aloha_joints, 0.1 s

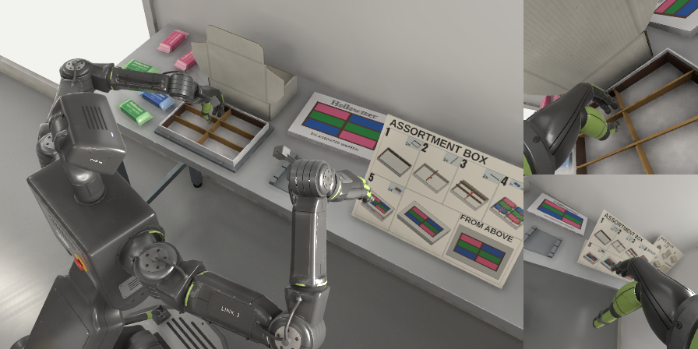R joints 97 73 -48 109 -94 105 -148, 408 -369 299, 0 0 -100, 100 0 0, 96, tips 15 -12 123, 21 106 124, 4 106 125, -13 107 122, -28 104 102. L joints 84 56 -88 108 50 -75 74, 535 269 31, 0 -1 -100, -96 -29 0, 22, tips 14 -28 124, 25 -65 126, 5 -65 126, -10 -42 57, -22 -40 52. Torso joints 382. Base. Camera -197 -866 1329, 40 50 -76, 75 -66 -3
[1.458, 0.982, -1.534, 1.885, 0.878, -1.317, 1.295, 0.23, 0.014, -0.028, 0.124, 0.025, -0.065, 0.126, 0.005, -0.065, 0.126, -0.010, -0.042, 0.057, -0.022, -0.040, 0.052, 1.689, 1.270, -0.841, 1.896, -1.644, 1.829, -2.580, 1.00, 0.015, -0.012, 0.123, 0.021, 0.106, 0.124, 0.004, 0.106, 0.125, -0.013, 0.107, 0.122, -0.028, 0.104, 0.102, 0.382, 0.000, 0.000, 0.000]

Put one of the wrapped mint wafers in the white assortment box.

[1.522, 1.001, -1.536, 1.902, 0.931, -1.345, 1.273, 0.57, 0.015, -0.011, 0.124, 0.025, -0.081, 0.126, 0.006, -0.082, 0.125, -0.010, -0.041, 0.061, -0.021, -0.039, 0.056, 1.684, 1.275, -0.841, 1.901, -1.644, 1.823, -2.579, 1.00, 0.015, -0.012, 0.123, 0.021, 0.106, 0.124, 0.004, 0.106, 0.125, -0.013, 0.107, 0.122, -0.028, 0.104, 0.102, 0.384, 0.000, 0.000, 0.000]
